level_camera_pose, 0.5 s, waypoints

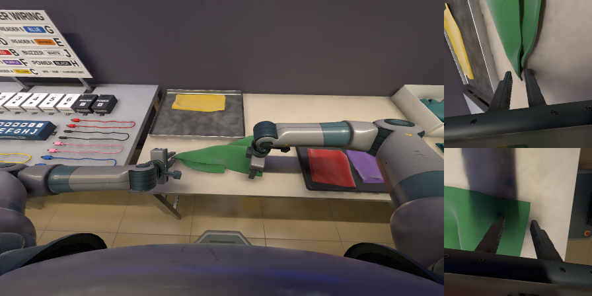R 138 647 323, 1 100 3, -23 3 -97, 54. L -229 631 382, 3 71 71, -3 71 -71, 25. Base. Camera 661, 0 82 57, 100 0 0
R534662331501600503477503403054 L443658345503571571497571429025 B500500500

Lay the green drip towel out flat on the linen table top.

R535663331501600502477502403054 L443659346503571571497571429022
